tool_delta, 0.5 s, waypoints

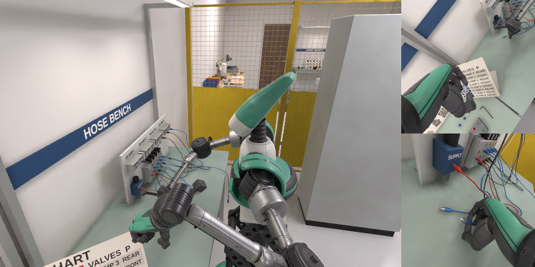R -228 857 949, -21 98 -2, -7 0 100, 0, tips 17 36 104, 19 56 106, 7 44 72, -10 41 64, -21 40 58. L -124 506 438, 0 100 0, 81 0 -59, 10, tips 18 -29 106, 18 -65 107, 6 -43 74, -10 -40 65, -21 -39 59. Base. Camera 886, 0 40 92, 100 1 0

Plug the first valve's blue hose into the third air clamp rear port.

R506501471500500500500t502517491i503483490m500500495r500500496l500501496 L500500500t500501500i500500500m500500500r500500500l500500500 B500500500
